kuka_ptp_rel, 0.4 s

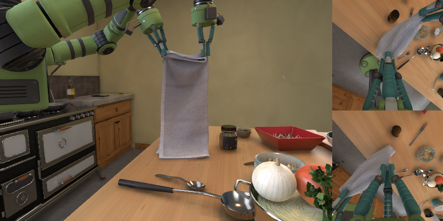R joints 121 8 -113 33 -59 100 -22, 611 -144 354, 10 3 -99, 70 -71 5, 8. L joints 102 10 -63 85 83 -101 104, 507 -44 359, 34 -24 -91, 43 -82 38, 8. Torso joints 808. Camera 122 -745 271, 48 86 -15, 87 -49 0

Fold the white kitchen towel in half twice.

R: PTP_REL {A1 9.54, A2 5.38, A3 0.88, A4 8.24, A5 1.51, A6 3.65, A7 15.22}
R: GRIP(4.4)
L: PTP_REL {A1 4.23, A2 1.78, A3 6.06, A4 -0.77, A5 2.87, A6 -0.02, A7 -12.85}
L: GRIP(4.1)
